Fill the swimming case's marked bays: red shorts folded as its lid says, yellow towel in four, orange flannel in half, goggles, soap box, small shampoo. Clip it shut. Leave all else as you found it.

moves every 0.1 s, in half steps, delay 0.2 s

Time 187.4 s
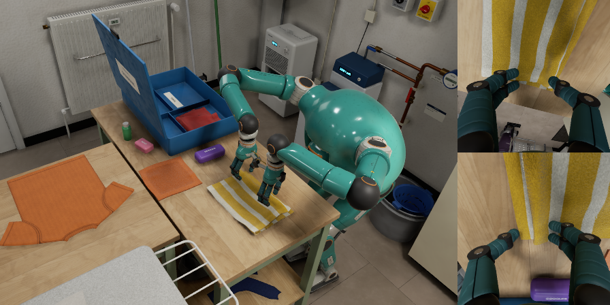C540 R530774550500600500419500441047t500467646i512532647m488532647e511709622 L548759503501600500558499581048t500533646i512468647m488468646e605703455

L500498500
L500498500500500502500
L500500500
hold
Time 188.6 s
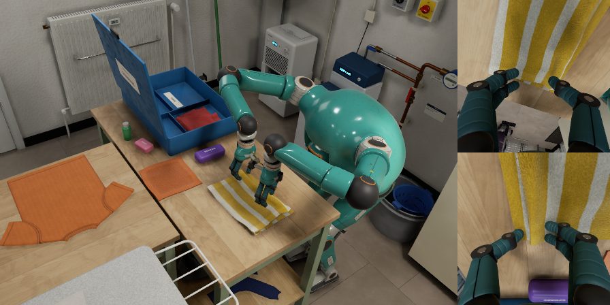C540 R529775549500600500419500441028t500478644i512524645m488523646e511709621 L547759502500600500556500583048t500533646i512468647m488468646e605703455

R495502497t500503500i500498500m500497500
R495502497t500512496i500490497m500490497
R495500497t500503501i500497501m500496501
R495500497t500500502i500498501
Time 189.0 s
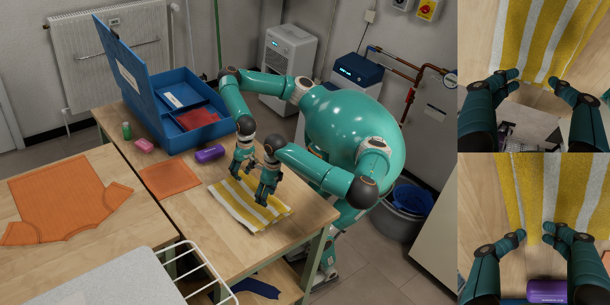C540 R527775548500600500419500441020t500482643i512520645m488519645e511710621 L547759502500600500556500583048t500533646i512468647m488468646e605703455

R493500497t500499503i500499502m500499502
R493500497t500503501i500497501m500497500
R495500497t500504500i500496500m500495500
R497502496t500504500i500495500m500495500
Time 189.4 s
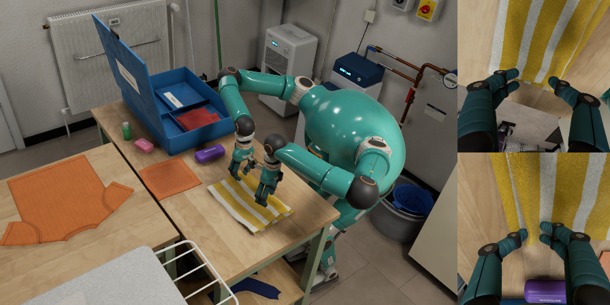C540 R526775548500600500419500441014t500485646i512516647m488515647e511710620 L547759502500600500556500583048t500533646i512468647m488468646e605703455

R495502497t500505500i500495500m500495500
R495500497t500505500i500495500m500494500
R495500497t500506500i500495500m500494500
Rt500506500i500494500m500494500
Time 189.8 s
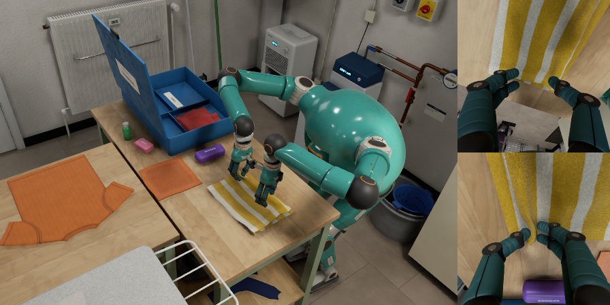C540 R525775547500600500419500441006t500488646i512512647m488511647e511710620 L547759502500600500556500583048t500533646i512468647m488468646e605703455

Rt500502499i500494499m500493499
Ri500493499m500492499
Ri500492499m500492498
hold
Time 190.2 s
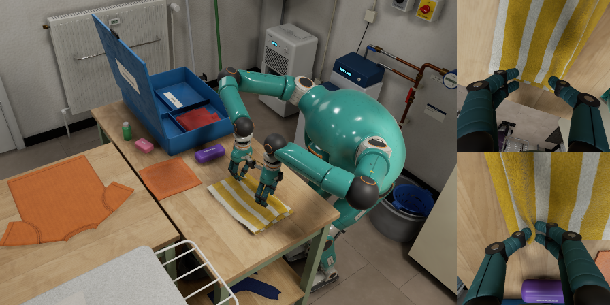C540 R525775547500600500419500441003t500487647i512509648m488507648e511710620 L547759502500600500556500583048t500533646i512468647m488468646e605703455

R500502500t500506498i500495498
Rt500520491i500486493m500485493
Rt500531482i500478487m500476486
Rt500536477i500473484m500471483
Ri500474485m500472483
Rt500534478i500475485
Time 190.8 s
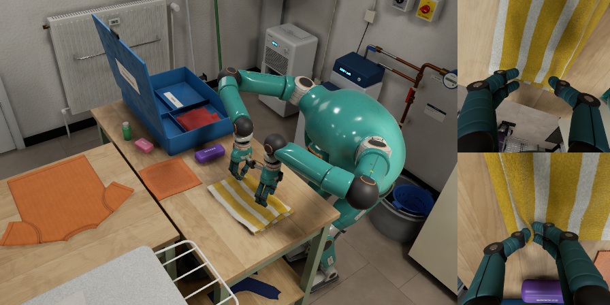C540 R525775547500600500419500441000t500488646i512504646m488504647e511710620 L547759502500600500556500583048t500533646i512468647m488468646e605703455

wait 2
R500488500
R500476500
R500470500
R502470502
R502468502
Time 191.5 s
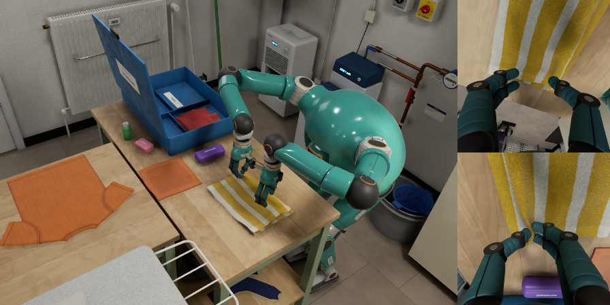C540 R525771547500600500419500441000t500489646i512504646m488504647e511709620 L547759502500600500556500583048t500533646i512468647m488468646e605703455

R502466500
R502468500
R502472500
R502482500
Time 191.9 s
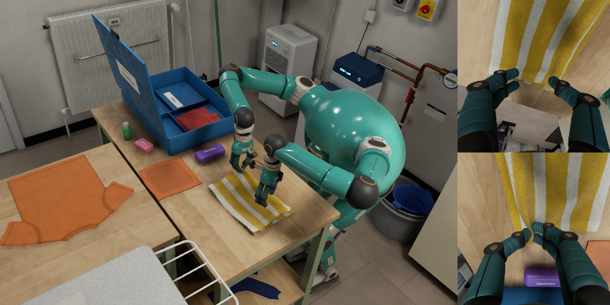C540 R526764547500600500419500441000t500489646i512504646m488504647e512705620 L547759502500600500556500583048t500533646i512468647m488468646e605703455

hold
hold
hold
hold
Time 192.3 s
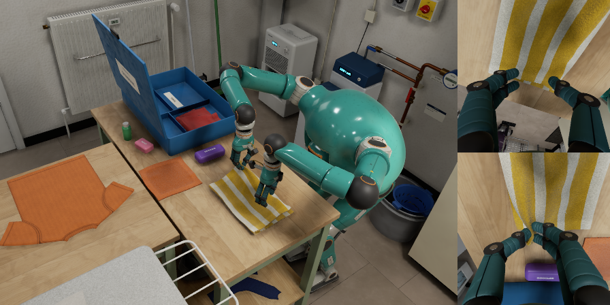C540 R526761547500600500419500441000t500489646i512504646m488504647e512704620 L547759502500600500556500583048t500533646i512468647m488468646e605703455

R503510504e501496504
R507520507
R508524511
R508526513
R510526510
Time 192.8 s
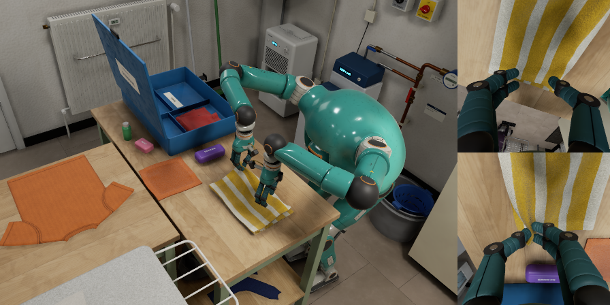C540 R527764548500600500419500441000t500489646i512504646m488504647e512705621 L547759502500600500556500583048t500533646i512468647m488468646e605703455

R511524506
R507518503
R502512502
R498508500
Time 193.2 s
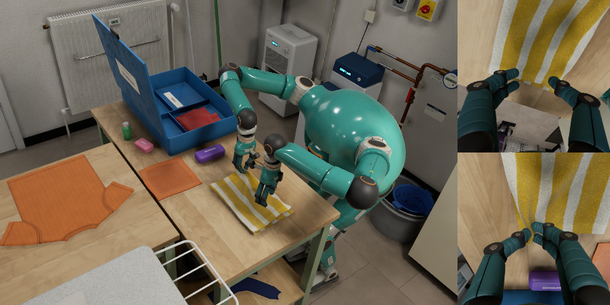C540 R529770550500600500419500441000t500489646i512504646m488504647e512707622 L547759502500600500556500583048t500533646i512468647m488468646e605703455

R498508498
R495510497
R495510495
R493510495
